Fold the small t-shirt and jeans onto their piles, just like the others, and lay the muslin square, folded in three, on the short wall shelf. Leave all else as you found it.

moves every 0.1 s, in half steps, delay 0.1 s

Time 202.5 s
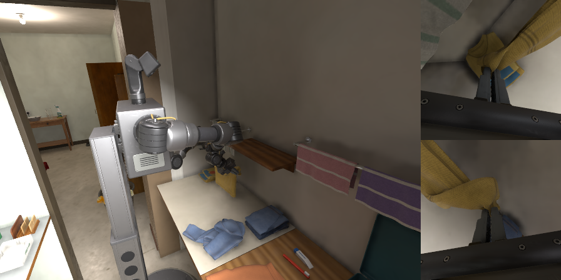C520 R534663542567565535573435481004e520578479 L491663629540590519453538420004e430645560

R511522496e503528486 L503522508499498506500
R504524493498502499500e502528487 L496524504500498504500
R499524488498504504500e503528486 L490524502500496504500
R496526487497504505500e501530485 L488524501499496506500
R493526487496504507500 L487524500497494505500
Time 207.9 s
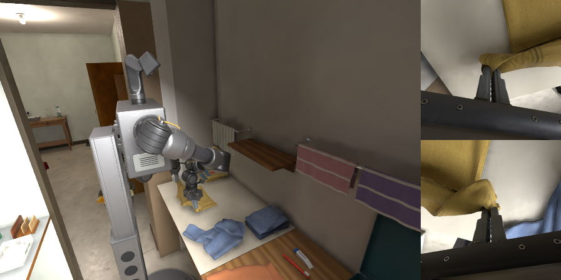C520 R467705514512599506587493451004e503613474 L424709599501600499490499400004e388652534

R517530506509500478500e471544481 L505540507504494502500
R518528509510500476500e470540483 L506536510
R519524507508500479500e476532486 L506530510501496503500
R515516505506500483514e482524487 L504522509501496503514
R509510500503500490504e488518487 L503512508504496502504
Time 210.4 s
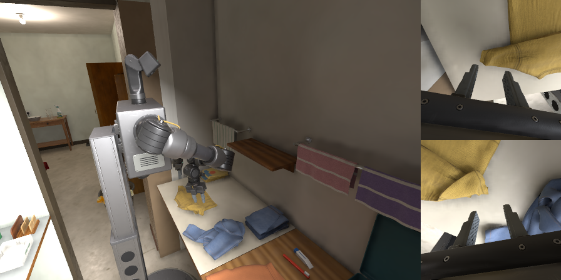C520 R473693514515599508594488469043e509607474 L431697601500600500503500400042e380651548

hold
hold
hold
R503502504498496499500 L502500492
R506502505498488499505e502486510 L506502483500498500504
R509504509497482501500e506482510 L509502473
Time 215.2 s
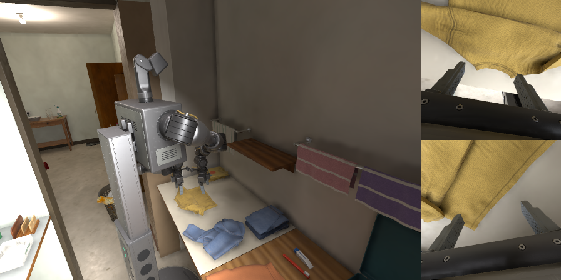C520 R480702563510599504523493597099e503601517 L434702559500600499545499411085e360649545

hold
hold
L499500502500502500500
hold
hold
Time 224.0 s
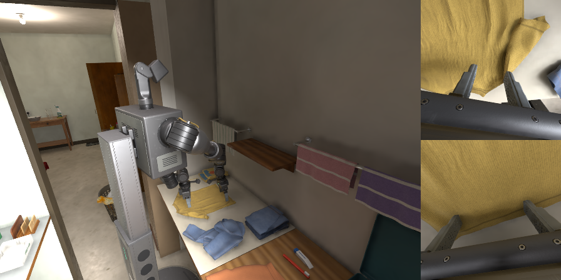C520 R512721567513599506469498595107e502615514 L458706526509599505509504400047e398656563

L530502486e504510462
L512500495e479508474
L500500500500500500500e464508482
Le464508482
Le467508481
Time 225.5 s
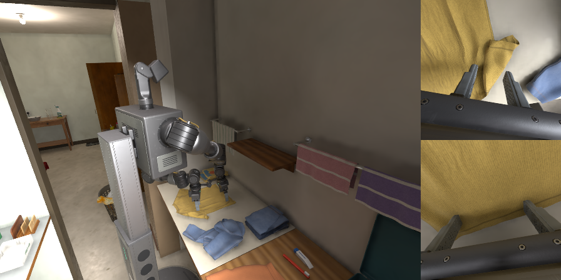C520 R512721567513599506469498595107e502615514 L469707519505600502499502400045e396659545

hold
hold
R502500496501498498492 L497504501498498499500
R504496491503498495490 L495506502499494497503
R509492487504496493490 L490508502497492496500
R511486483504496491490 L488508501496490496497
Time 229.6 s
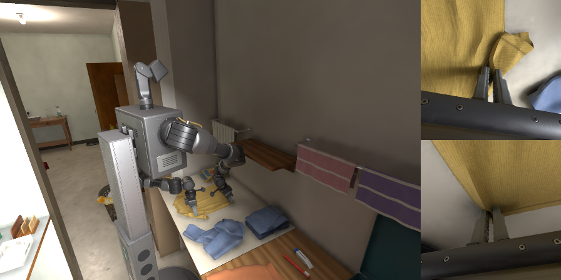C520 R523721549538591519455500589004e525614499 L465720518516598492520489403003e381659528

R497502505 L500500504
R497502505 L500500504
R496502504 L500500504
R496502504
hold
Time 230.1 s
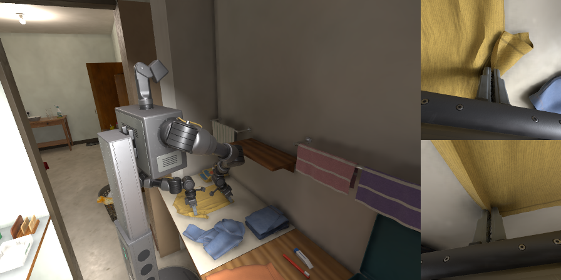C520 R523721550538591519455500589004e524614500 L465720519516598492520489403003e381659527

hold
hold
R499498502 L499492502500496500500
R498494504 L496484503500492500500
R497488505 L492474503501488503500
R497484505 L489468504501484503500
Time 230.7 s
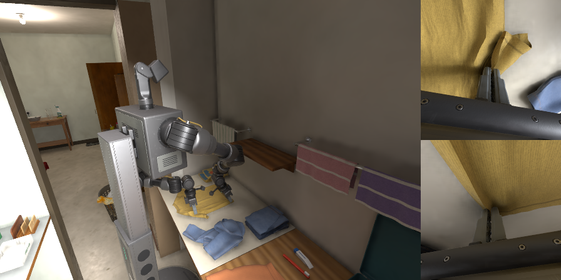C520 R522720551537591519455500589004e525613500 L464717520516599493524489404003e380660531

R497482505 L489462504499482502500
R497482505 L487462503499480502500
R496482507 L487464503498480504500
R496482507 L487468504500480504500
R496484509 L485472508500480504500
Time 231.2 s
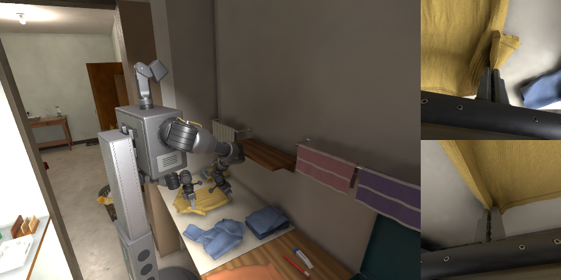C520 R521715552538591519455500589004e525611501 L461708520514599495540490409003e382660545

R496488509 L485476513503478504500
R495490511 L483476516503476504500
R493490514 L481478520504476504500
R494490517 L479480519504476504500
R495490515 L479484519504476504500
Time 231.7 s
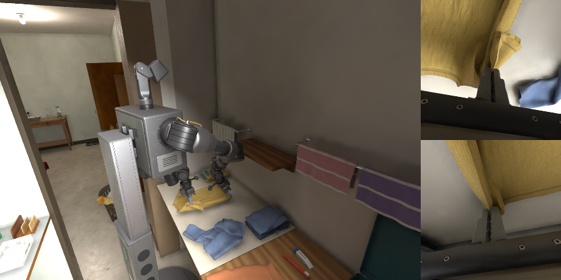C520 R520712555537591519455500589004e524610503 L457703524512599501558494418003e387657560

R494492513 L483486516504480504500
R494492508 L487490512504486504500
L493494505503492504500
hold
R500500500
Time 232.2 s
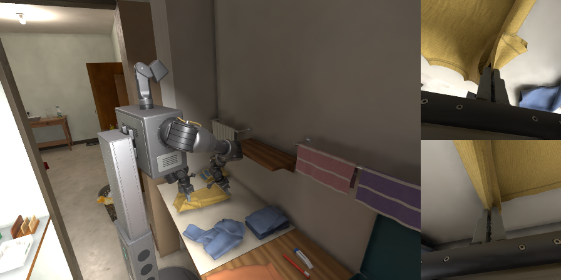C520 R519711557537591519455500589004e523609504 L454700527509599505567498425003e390656567

hold
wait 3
R499502502 L496502507499494497500e498498508
R497502505 L493506514499486497500
R495504511 L491510522499480497500
R493504514 L489512526497476496500
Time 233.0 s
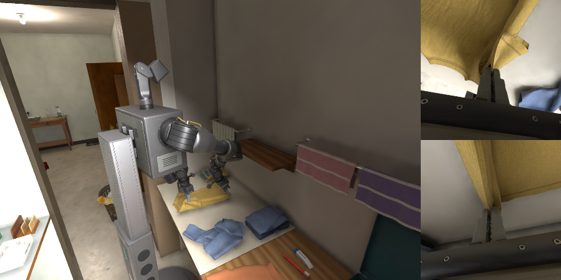C520 R519711558537591519455500589004e522609505 L454701529510599505571497429003e388655568

R493506514 L488514530497472496500
R493508514 L487514531498470495500
R494508513 L489516530500470496500
R494508513 L488518530500472496500
R492508512 L490522529497474496500
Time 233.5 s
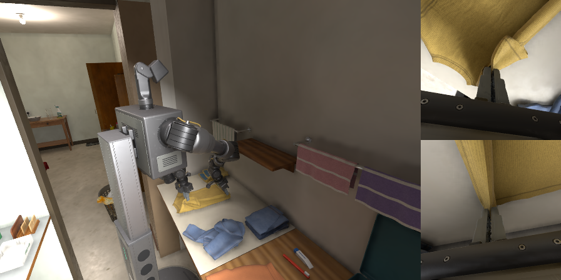C520 R517713561538591519455500589004e518611507 L451705536512599506585493448003e381655569

R493510510 L492524525498476495500
R496512509 L493530523498478495500
R496512509 L495534524500478496500
R496512509 L496534522497478496500
R496512507 L496532521500480496500
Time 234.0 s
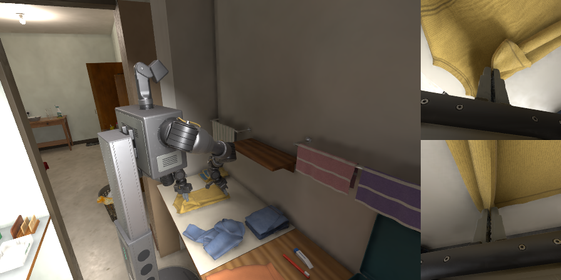C520 R516716564537591519455500589004e514613509 L449712542514599507594489466003e372657556

R497510505 L496528516500484496500
R497506505 L497520514501488498500
R498502504 L498512508
R499502502
L500502500501500498500
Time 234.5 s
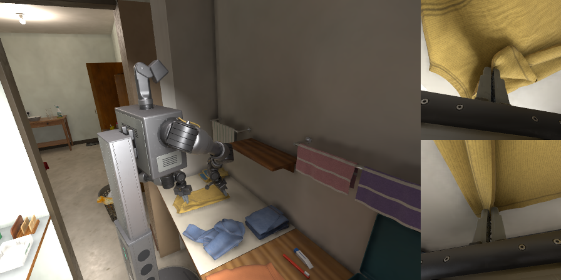C520 R515718565538591519455500589004e512614509 L448717546515599508596487476003e368658544

hold
L498500499
hold
hold
R500500500500500500505 L499496497498492499500
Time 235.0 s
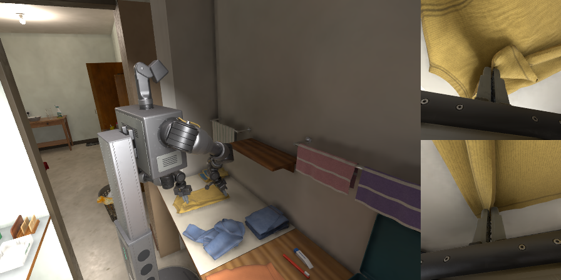C520 R515718565538591519455500589004e512614509 L448717546516598508596486476003e368658544

R499500502500500500517 L499490497496482498500
L498486495496474498500
R498500504500500500514 L498484495496468498500
R498500504 L496486494495466497500
R496500507 L496490494492466498500
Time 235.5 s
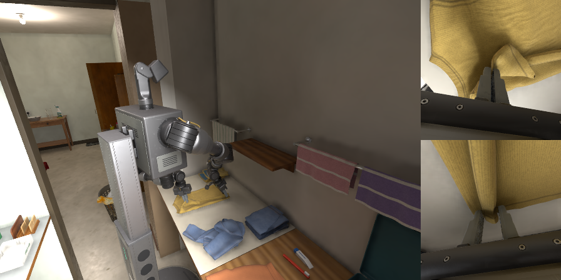C520 R515718566538591519455500589028e511614510 L447714545516598509599485495003e371658553

R494500508 L496496491492466498500
R493500510 L497498492495468497500e504498513
Re496518491 L498500495498478499500
R498500504500500500504e506530474
Re509538464 L499500502500498500500
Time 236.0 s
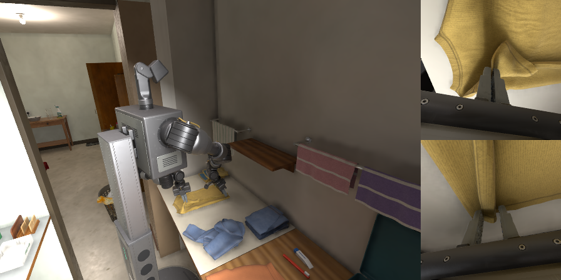C520 R513718568538591519455500589028e510617508 L447713543516598508597483519003e373658556

R501502498500500500497e507540463
R501500498e505540462
Re504540462 L500500500
Re499540462
Re495540460
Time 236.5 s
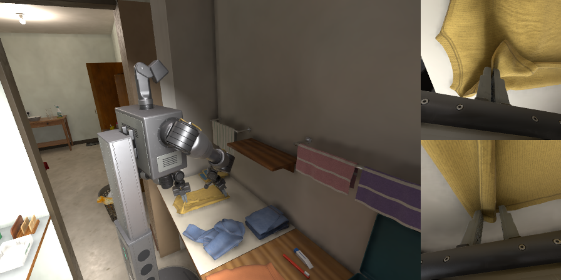C520 R514718568537591519455500589029e511626499 L447713543516598508597483520003e372658555

R500500500e493540461
Re489538463
Re487538464
Re484534465
R499502502501500498504e480530472 L500500500500496500500
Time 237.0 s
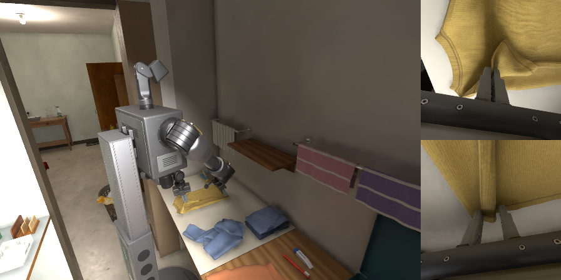C520 R514718568537591519455500589029e508636491 L447713543516598508597483520003e372658556

R495502511e479514492 L499502497496486498500
R488502519 L497506496496474498500e490502479
R488500525 L495508493495472497500
R488502525500500500497 L496508498496478498500e493500487
R489500526 L499508497498486499500e494504481
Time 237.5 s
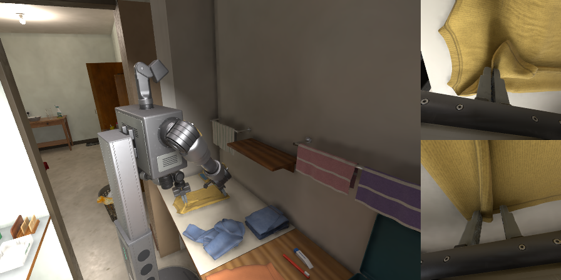C520 R512718571538591519455500589033e503636493 L446714542516598508592482535003e370658550

R488498523 L501508498500492500500e496502482
R488494525 L502510496e493502465
R488494523 L500510496500496500500
R489494521 L499508497
R492496516 L499508502
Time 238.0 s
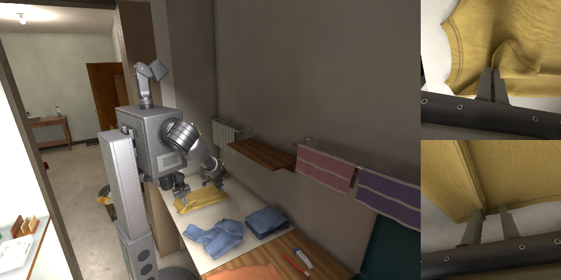C520 R509718577538591519455500589030e498633500 L446717542515598508590483541003e370658545

R496498509
L500502500
hold
hold
hold
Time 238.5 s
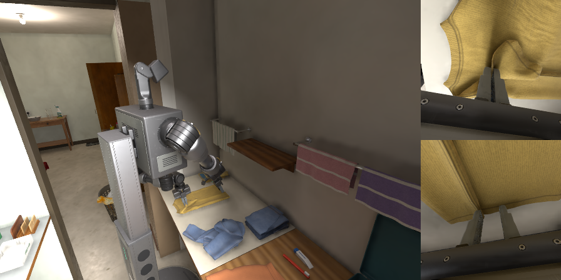C520 R508717579538591519455500589030e497632501 L446717542515598508590483541003e369658543

hold
L498500499500500500506
R500498500 L498500499500502500518
R500496500 L496500498500504500500
R500494500 L496500500500506500521
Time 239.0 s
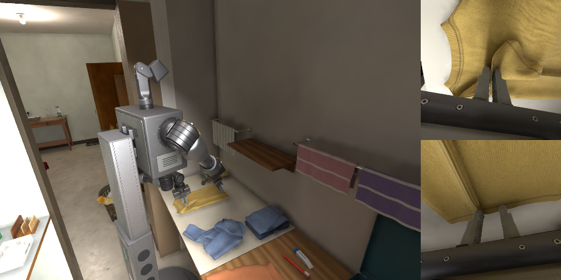C520 R508717579538591519455500589030e497632501 L446718542516598508590482540021e368658543

R500494500 L496502500500508500500
R500494500 L494502499502510501500
R500492500 L488502496502512501500
R500490500 L480502499504514502500
R499488502 L471502499502518501500
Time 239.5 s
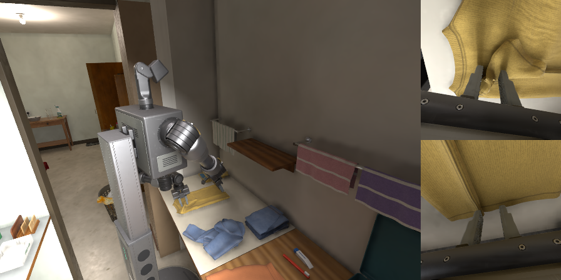C520 R508715579538591519455500589030e498633500 L443718542515598508593483531028e365658542

R499488502 L465502503504520502505
R499486502 L464504505504522502500
R499486502 L472502511504522502504
R499486502 L479496516504524502500
R500486500 L484490523503526504500
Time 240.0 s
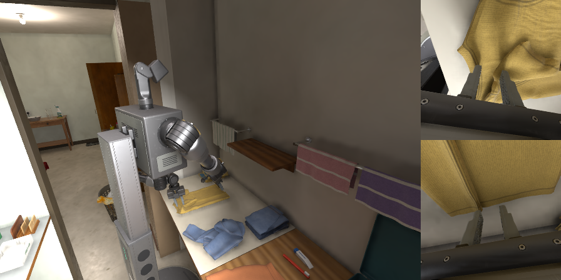C520 R508712579538591519455500589030e499633500 L436718544515598508598484513032e356655541

R500486500 L485484526503528504500
R500486500 L486478529502528505503
R500488500 L486474533504528506500
R499488502 L486474538504530506500
R500490500 L486476542502532505500
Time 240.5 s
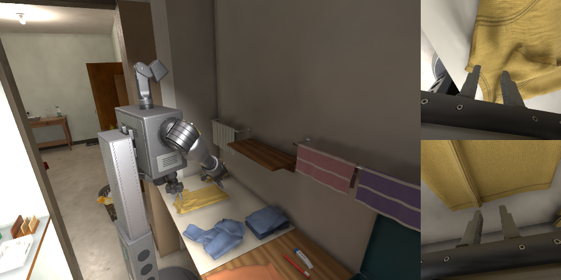C520 R508709579538591519455500589030e500633499 L433713551513599507599488488035e351654545

R500490500 L487478545502532505500
R501490498 L489480553502534505500
R501490498 L492480561501536507500
R502492501 L495482569501536507500
R502492501 L500484572503536508500
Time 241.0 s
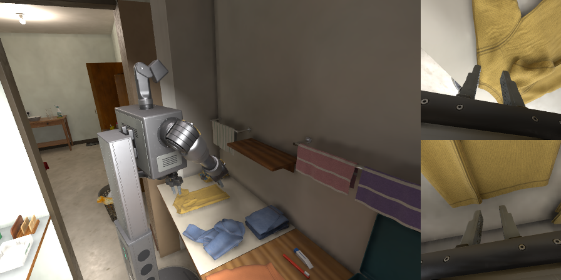C520 R508706579538591519455500589030e501633498 L430708565510599504591493460035e355655534

R502492501 L502486568502534505500
R500494500 L504486560502530505500
R499496497 L503488548500524504500
R499496497 L501492538503518504500
R498496499 L501496521501510503500
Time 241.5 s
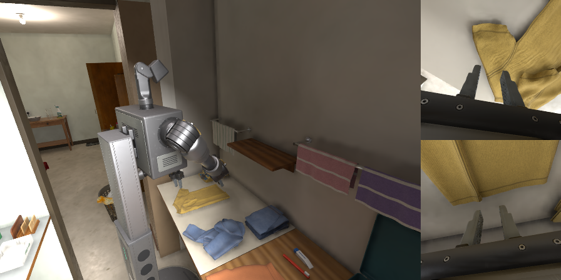C520 R508705579538591519455500589030e501633498 L431705579507600503579496439035e364658535

L501500507
L499500502500500500500
L500500500
hold
L502502501500504500500
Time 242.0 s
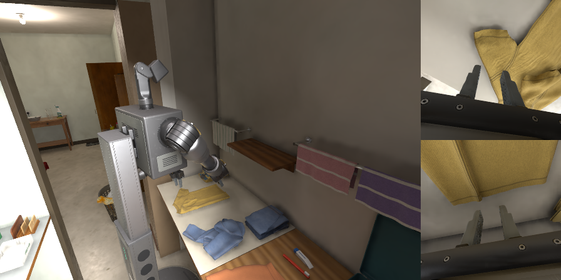C520 R508705579538591519455500589030e501633498 L431705579506600503578497438035e364658536

L504506506500510500500
L506510510501518503503
L510514512501526503500
L512516517501532503496
L513518518501536503500
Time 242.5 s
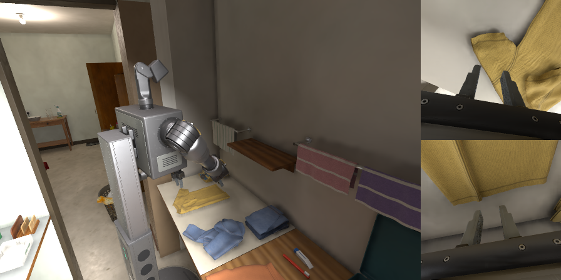C520 R508705579538591519455500589030e501633498 L432707582505600502567498426035e369658535

L513518518501536503494
L513520520501536503500
L511522519501534503500
L511522519501532503500
L510522516502528501500
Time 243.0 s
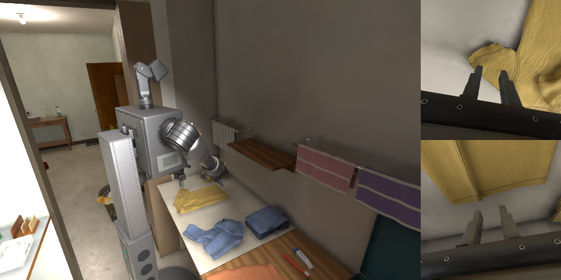C520 R508705579538591519455500589030e501633498 L435713587503600501542500409029e376659535

L508520511502522501500
L506522505502514501503
L504522504502508501500
L504524502500506500500
L502524501500504500495
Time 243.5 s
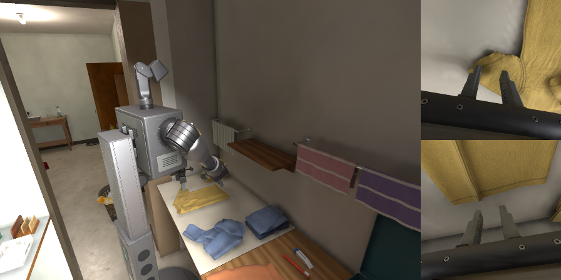C520 R508705579538591519455500589030e501633498 L437718589503600502531501405032e379660534

L501522498500504500500
L500516500
hold
L500504500
hold
